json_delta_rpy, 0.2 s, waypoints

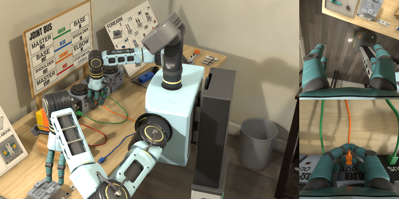R 471 -389 52, -1 0 -100, 28 96 0, 0, tips 19 -4 131, 19 5 132, -19 12 130, -19 -13 130. L 303 329 312, 0 0 -100, 0 -100 0, 112, tips 19 66 131, 19 -66 131, -19 -66 131, -19 66 131. Base. Camera -185 1251 1221, 20 -81 -55, -97 -25 2

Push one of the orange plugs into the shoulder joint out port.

{"right": {"position": {"x": -1.5, "y": 1.1, "z": 0.0}, "rotation": {"roll": -0.2, "pitch": -0.1, "yaw": 0.3}, "grip": 0.18, "thumb": {"thumb_x": -0.3, "thumb_y": -16.6, "thumb_z": -0.1}, "index": {"index_x": 0.0, "index_y": 17.1, "index_z": -1.2}, "middle": {"middle_x": 0.0, "middle_y": 9.2, "middle_z": 0.0}, "ring": {"ring_x": 0.0, "ring_y": -8.3, "ring_z": 0.0}}, "left": {"position": {"x": 0.3, "y": 0.8, "z": 0.5}, "rotation": {"roll": 0.0, "pitch": -0.1, "yaw": 0.0}}, "base": {"forward": 0.5, "left": -0.1, "turn_left": 0.0}}
